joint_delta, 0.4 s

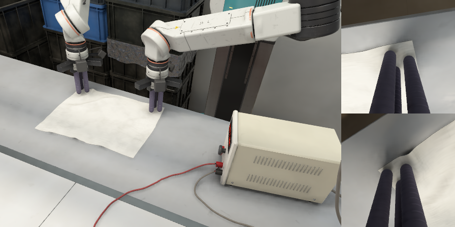R joints 141 72 10 109 -67 -67 24, 486 -485 13, 0 -1 -100, -33 94 -1, 16. L joints 92 -8 69 84 -63 -81 118, 468 -207 13, 1 0 -100, -8 100 0, 15. Torso joints 685. Camera 1152 67 569, -75 -24 -62, -36 93 8

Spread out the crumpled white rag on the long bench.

R491464497576463534622500 L511580490592473516475501 T499
